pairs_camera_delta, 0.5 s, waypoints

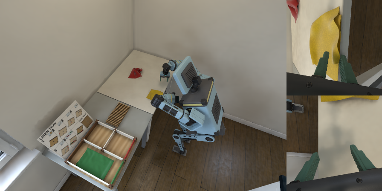R 247 -181 1863, -4 64 77, -99 -12 4, 70. L 207 32 1769, -62 -4 78, 42 83 37, 25. Base. Camera 2191, 4 -64 -77

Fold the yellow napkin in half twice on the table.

R: position x=+0 y=+0 z=+0 | L: position x=-1 y=-4 z=-3 rotation rx=-1.8 ry=+1.6 rz=-1.6 grip=+3
